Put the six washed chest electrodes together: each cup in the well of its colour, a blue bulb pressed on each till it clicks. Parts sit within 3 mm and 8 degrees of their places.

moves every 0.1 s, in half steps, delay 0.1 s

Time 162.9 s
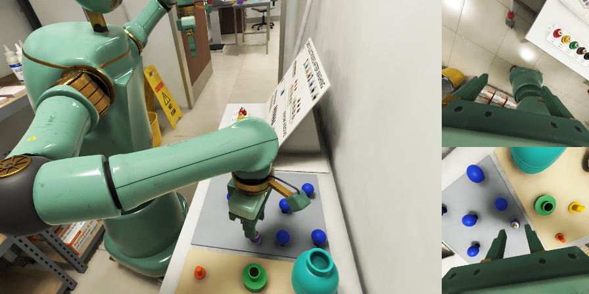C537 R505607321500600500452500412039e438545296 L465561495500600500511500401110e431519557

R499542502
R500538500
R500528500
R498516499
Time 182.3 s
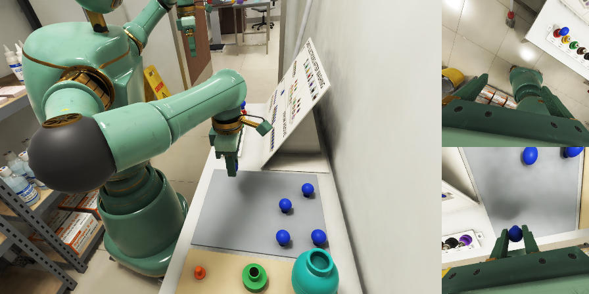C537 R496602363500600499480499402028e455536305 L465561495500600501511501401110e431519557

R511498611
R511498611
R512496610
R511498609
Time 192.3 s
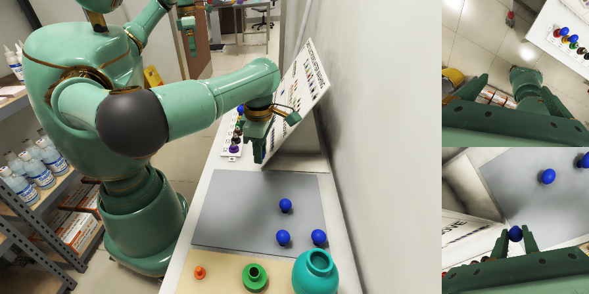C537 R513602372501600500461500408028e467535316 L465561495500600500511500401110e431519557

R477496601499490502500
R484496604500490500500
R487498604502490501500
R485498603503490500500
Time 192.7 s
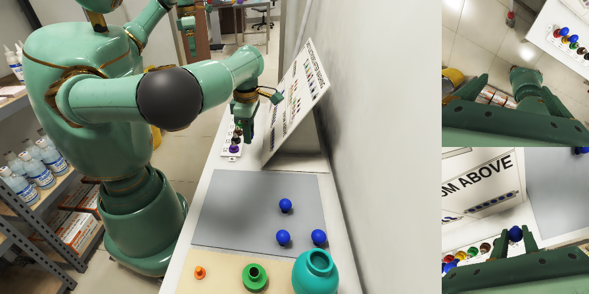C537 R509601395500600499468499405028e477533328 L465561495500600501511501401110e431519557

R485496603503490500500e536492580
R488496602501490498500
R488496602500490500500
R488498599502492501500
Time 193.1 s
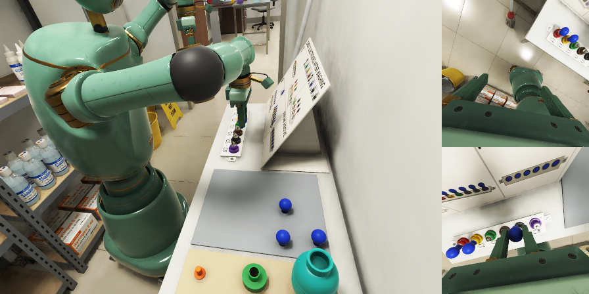C537 R506601417500600499476499403028e486532346 L465561495500600501511501401110e431519557

R489504591503494500500
R491510575501494498500
R494518550
R497522528
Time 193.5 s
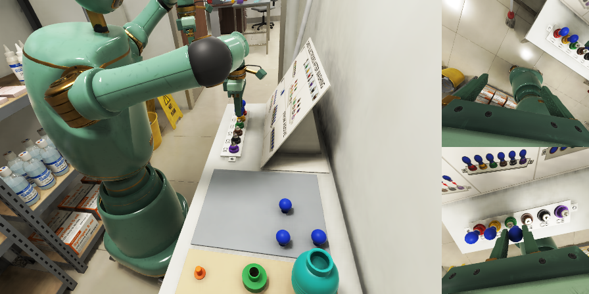C537 R504602435500600499480499402028e490533365 L465561495500600501511501401110e431519557

R499516512
hold
hold
hold
R498502499
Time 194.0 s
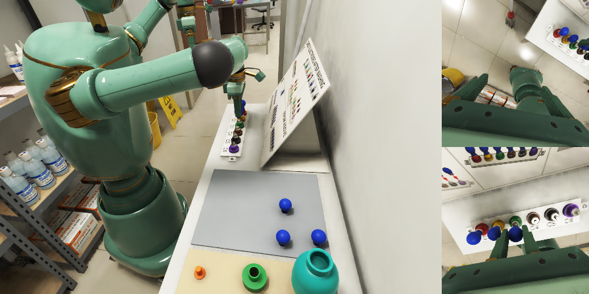C537 R504605438500600500480500402028e490535368 L465561495500600500511500401110e431519557

R498506499
R501510498
R500510500
R498510499
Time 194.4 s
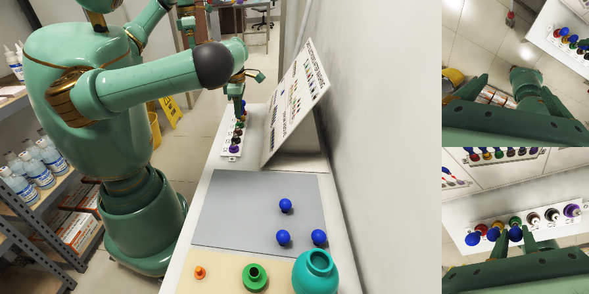C537 R504607437500600500480500402028e491536368 L465561495500600500511500401110e431519557

R498510499
R500510500
R498514499
R498516499
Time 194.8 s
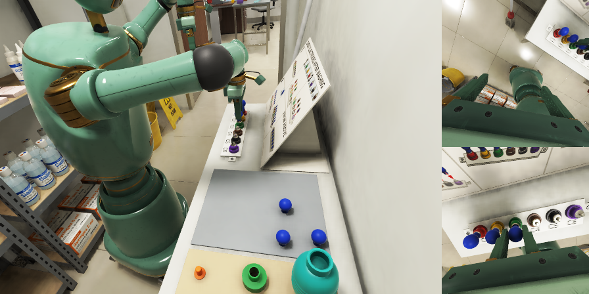C537 R504608437500600500480500402028e491537368 L465561495500600500511500401110e431519557

R498512499
R498512499
R500500500500500500500
hold
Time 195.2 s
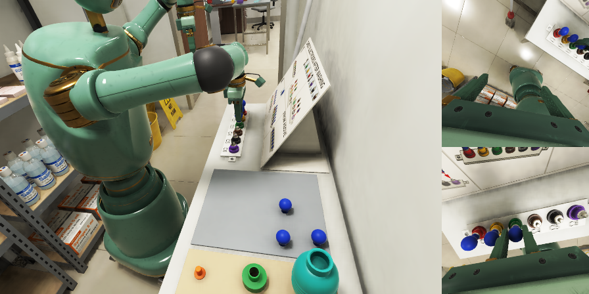C537 R504610437500600500480500402028e491538368 L465561495500600500511500401110e431519557

hold
hold
hold
hold
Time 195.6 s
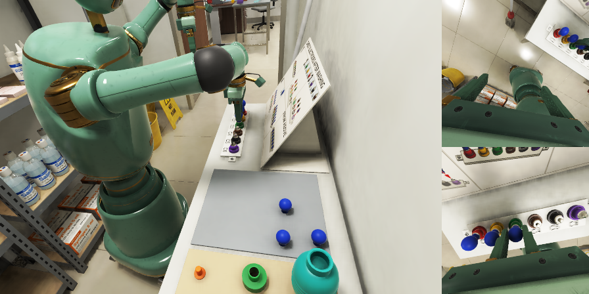C537 R504610437501600500480500402028e491538368 L465561495500600500511500401110e431519557

R498500499500500500515
R498500499500500500510
hold
hold
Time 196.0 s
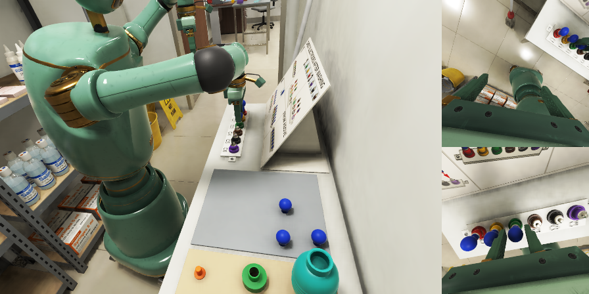C537 R504610437500600500481500402038e491538368 L465561495500600500511500401110e431519557

R500492500
R498470499
R499450494
R502448480
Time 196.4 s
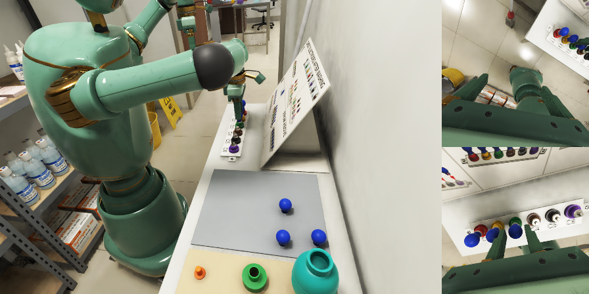C537 R504605437500600500480500402038e491536368 L465561495500600500511500401110e431519557

R505456459499502502505
R509472433499504502500
R514488412500506500500
R515500400500508500500
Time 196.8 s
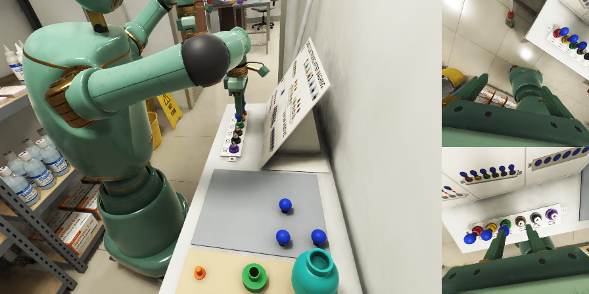C537 R506598426500600500478500402043e489530359 L465561495500600500511500401110e431519557

R516506396499508502500
R515506393499510502500
R516504391500510500505
R518504392500510500500
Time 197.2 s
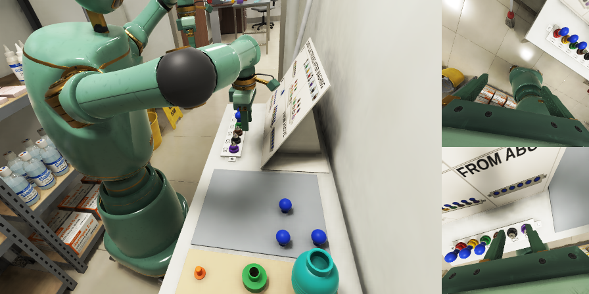C537 R509599403500600500472500404044e483530339 L465561495500600500511500401110e431519557

R517506394497512500497
R517506394497512500500
R518506392498512499500
R520506394500510500500
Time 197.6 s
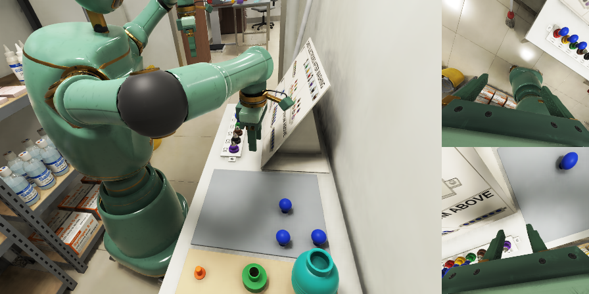C537 R513600379500600500464500407045e473532323 L465561495500600500511500401110e431519557

R523506393499510502500
R529506395497510500500
R535506400498510499500
R536508408498508499500
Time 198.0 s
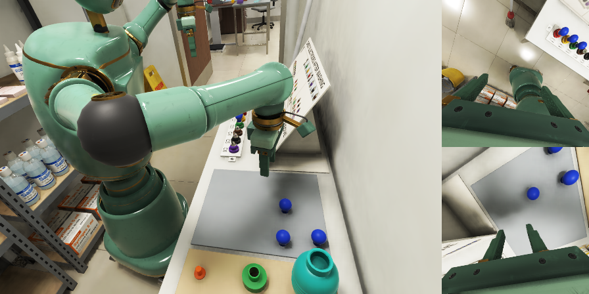C537 R519601356500600501457501410045e463535312 L465561495500600500511500401110e431519557

R534512418498506499500
R526520443498504499500
R516524464
R507516483497502500500
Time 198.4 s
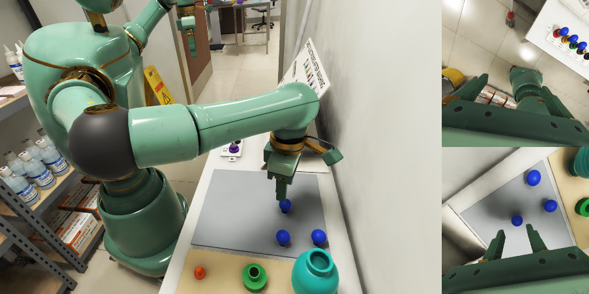C537 R525605341500600501453501412045e461537309 L465561495500600500511500401110e431519557

hold
hold
R500500500
R500516500
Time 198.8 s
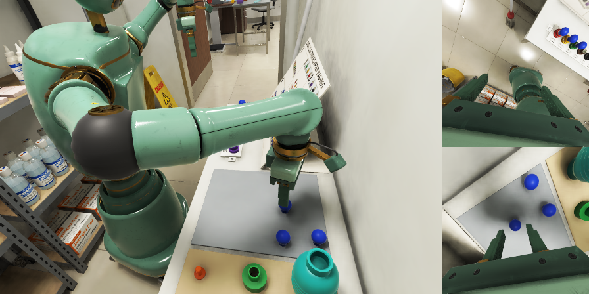C537 R526606339500600500452500412045e461538310 L465561495500600500511500401110e431519557

R499534502
R499540502
R500538500
R500528500
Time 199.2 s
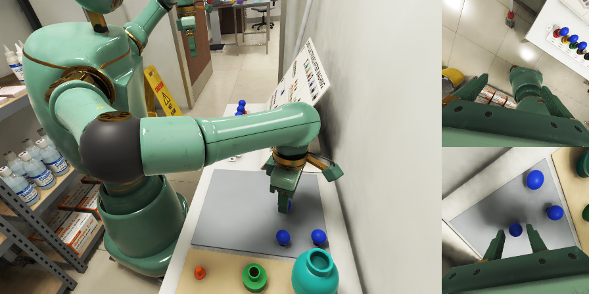C537 R526614340500600499452499412045e462540310 L465561495500600500511500401110e431519557

R499514502
R499504502
hold
hold
R500498500501500498472
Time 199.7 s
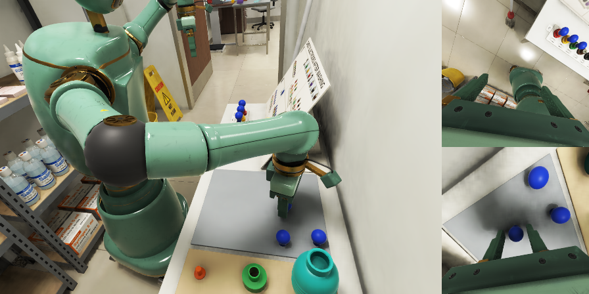C537 R526617340500600500452499412045e463542310 L465561495500600500511500401110e431519557

hold
R498500499
hold
hold
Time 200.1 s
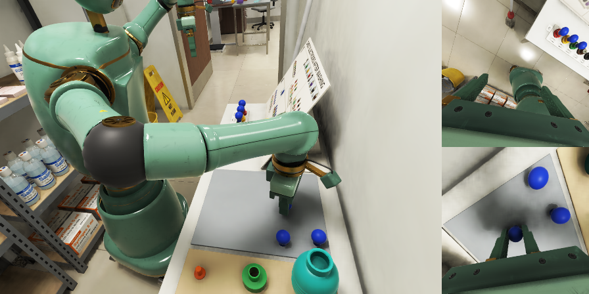C537 R526617340501600500452500412028e462542310 L465561495500600500511500401110e431519557

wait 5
R497476500
R495450507
R491438523500498500500
R482442542
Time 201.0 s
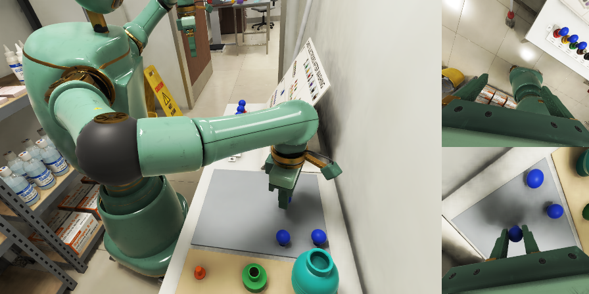C537 R525610341501600500452501412028e461540309 L465561495500600500511501401110e431519557

R473458565499496502500
R465478583500492503500e514482515
R461490595502490501500e521482522
R459494601500490500500e526486526
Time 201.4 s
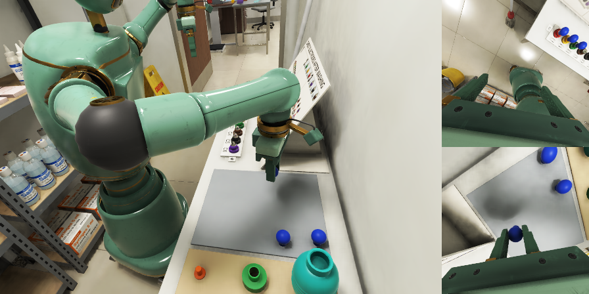C537 R519602356500600500456500410028e463536311 L465561495500600501511501401110e431519557

R460496604500488500500
R463498604502488501500
R466496606502488501500
R467496607502486501500
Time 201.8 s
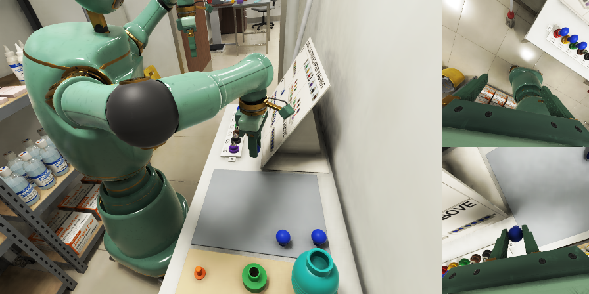C537 R511602379500600499464499407028e470533319 L465561495500600501511501401110e431519557

R472496608503486500500
R476496609503488500500
R478496610502488501500
R481498609500490500500
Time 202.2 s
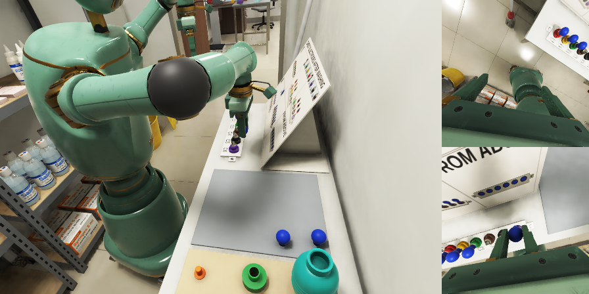C537 R505601403500600499474499403028e480532334 L465561495500600501511501401110e431519557

R483502599501490498500
R485508586503492500500
R490518559503496500500
R494526533
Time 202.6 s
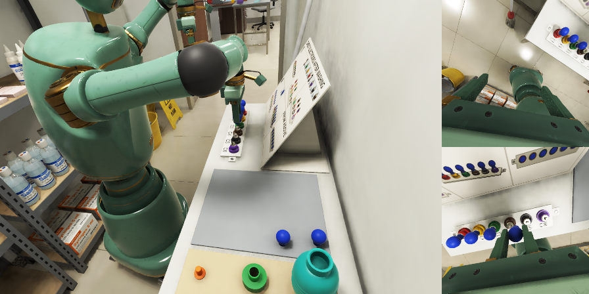C537 R502602423500600499480499402028e488532352 L465561495500600501511501401110e431519557

R498518513
hold
hold
hold
R501504498
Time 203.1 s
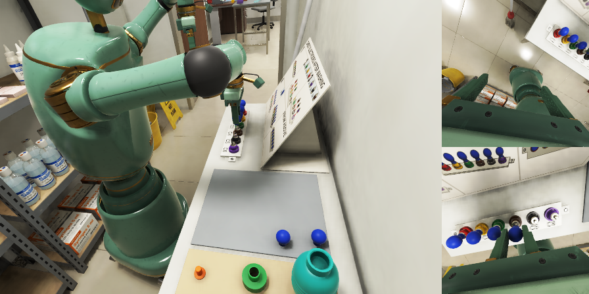C537 R501605426500600500480500402028e489535356 L465561495500600500511500401110e431519557

R501508498
R501510498
R498510499
R498510499
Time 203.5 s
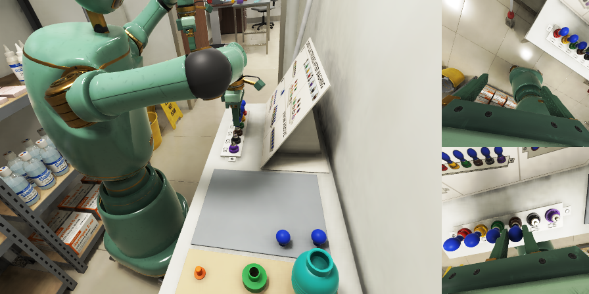C537 R502607426500600500480500402028e489536356 L465561495500600500511500401110e431519557

R500510500
R498512499
R500512500
R498510499
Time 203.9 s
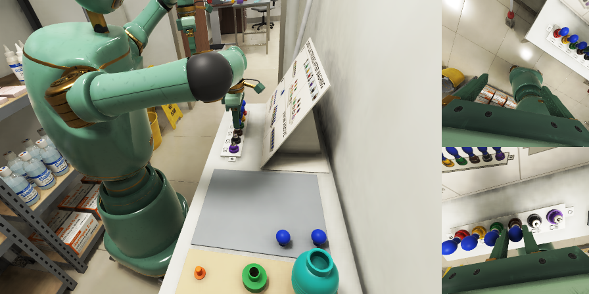C537 R502609426500600500480500402028e489537356 L465561495500600500511500401110e431519557

R498512499
hold
R500500500500500500500
hold
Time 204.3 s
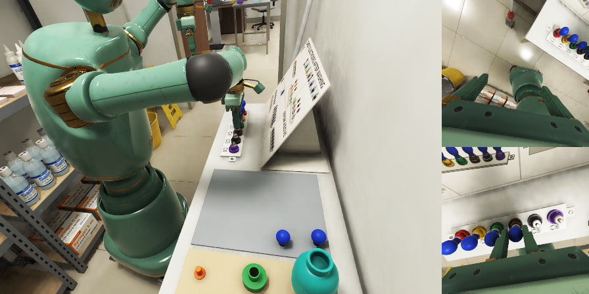C537 R502610426500600501480501402028e489537356 L465561495500600500511500401110e431519557

hold
hold
hold
hold
R497500498499500502515
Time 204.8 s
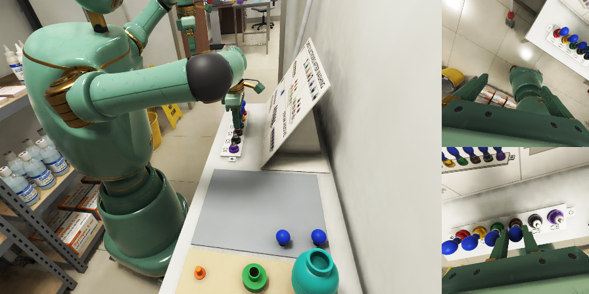C537 R502609426501600501480501402028e489537356 L465561495500600500511500401110e431519557

R497500498499498502510
hold
hold
R500494500
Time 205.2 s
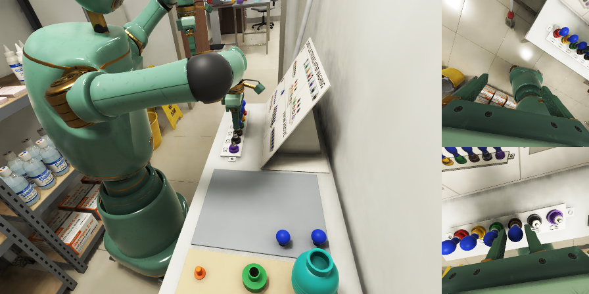C537 R502610425500600500481500402038e489537356 L465561495500600500511500401110e431519557

R500472500
R501452496
R501448481500502500500
R504456464500504500504
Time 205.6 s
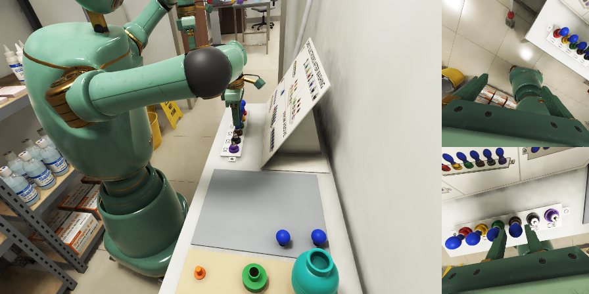C537 R502604425500600500481500402038e489534355 L465561495500600500511500401110e431519557

R510472438500506500500
R513486416500508500500
R516496403499510502500
R518502400499512502500
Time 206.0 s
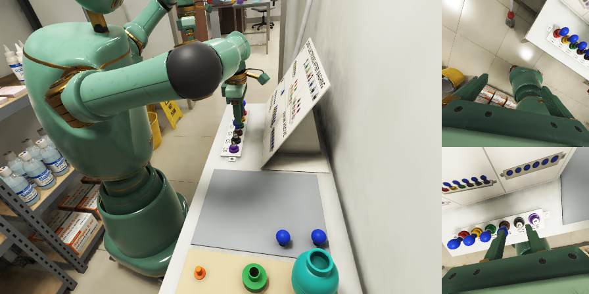C537 R504598412500600501477501403042e484530343 L465561495500600500511500401110e431519557

R517506397498514499500
R517506397498516499505
R517504397499516502500
R517504397499516502500
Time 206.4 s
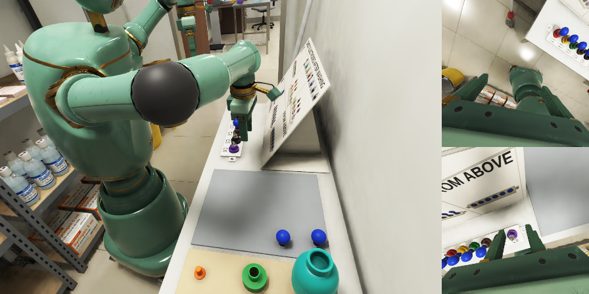C537 R507598393500600501468501405042e475531326 L465561495500600500511500401110e431519557

R517504397498516499500
R517504397498518499500
R517504397497518500500
R517506397499516502503
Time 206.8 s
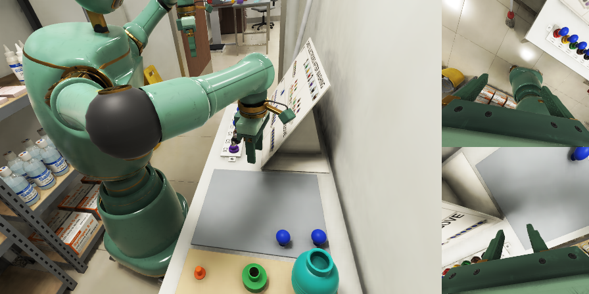C537 R512600367500600501455501411047e464534313 L465561495500600500511500401110e431519557

R519506398500516500500
R519504398498516499495
R517504397497514500500
R519506398497514500500
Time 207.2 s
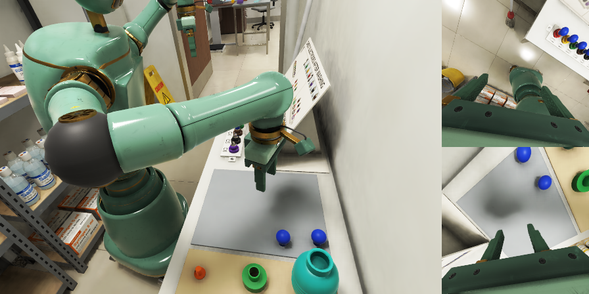C537 R515601347500600501446501416050e455537305 L465561495500600500511500401110e431519557

R517508404498512499500
R513512416498508499500
R509520440498506499500
R507522463
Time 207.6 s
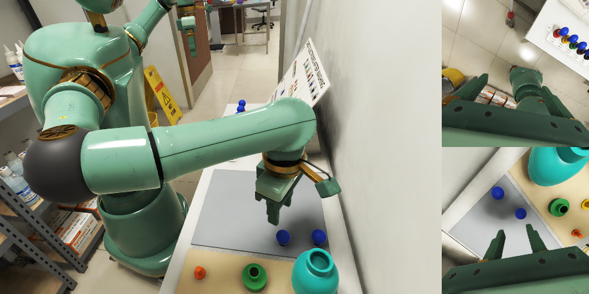C537 R519603324500600501437500422045e450540302 L465561495500600500511500401110e431519557

R504514484
hold
R500498500
hold
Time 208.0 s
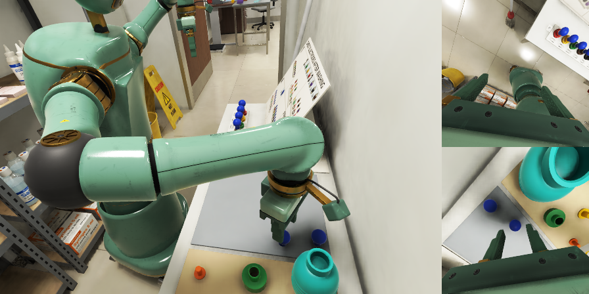C537 R520606319500600500436500423045e450541302 L465561495500600500511500401110e431519557

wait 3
R500498503
hold
hold
R498502499
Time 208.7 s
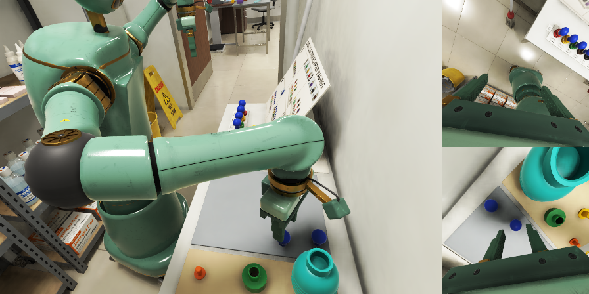C537 R520606319500600500436500423045e450541302 L465561495500600500511500401110e431519557

R498518499
R498534499
R500540500
R500538500e509504504
